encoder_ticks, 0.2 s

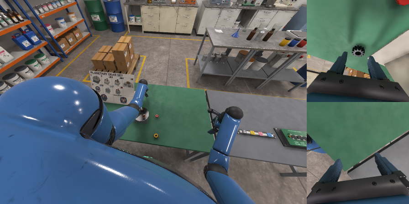R joints -4 21 94 3 -111 97, 561 -170 150, 6 6 -100, 100 -2 6, 94. L joints 24 34 50 -11 -60 25, 647 511 47, 30 32 -90, -72 70 0, 60. Torso joints 751. Base. Camera 92 38 847, 50 31 -81, 53 -85 0
2002,2289,3118,2086,780,3147,94,2324,2439,2614,1925,1363,2330,60,751,0,0,2048

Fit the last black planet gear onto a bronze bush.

2002,2289,3119,2086,779,3147,94,2324,2447,2585,1923,1384,2335,60,751,0,0,2048
